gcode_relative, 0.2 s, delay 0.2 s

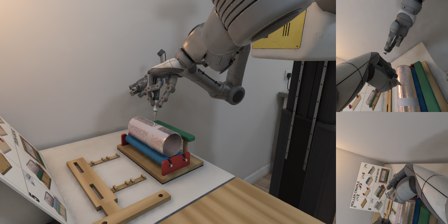R 545 -163 210, 47 88 -5, 73 -42 -53, 4, tips 17 40 134, 26 60 135, 7 60 136, -11 46 60. L 492 -46 183, 28 12 -95, -67 73 -11, 2, tips 17 -41 133, 26 -58 135, 6 -59 136, -11 -47 60. Base. Camera 633 617 351, -25 -93 -28, -97 26 1

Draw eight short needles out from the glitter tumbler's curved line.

T1 G91 G1 X0.0 Y0.0 Z0.0 A0.0 B0.0 C0.0 S0.0
T2 G91 G1 X1.6 Y-0.8 Z-1.5 A0.0 B0.0 C0.0 S0.0
